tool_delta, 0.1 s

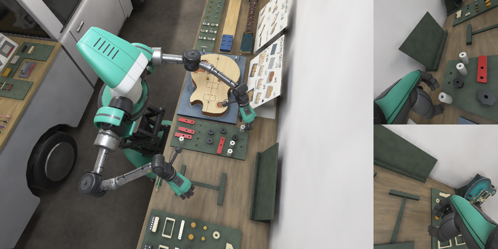R -92 1096 209, 0 100 1, 79 1 -62, 28, tips 15 25 124, 21 68 125, 4 69 125, -12 69 122, -27 71 109. L 226 1219 572, -1 100 0, -45 0 89, 40, tips 15 -19 125, 24 -74 125, 7 -75 125, -10 -40 66, -21 -39 59. Base. Camera 1303, -7 90 43, 100 8 0

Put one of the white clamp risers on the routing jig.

R500500500500500500501t500500501i499500500m500500500r500501500l500501500 L500500509500500500501t500500500i500500500m500500500r500500499l500500500 B500500500
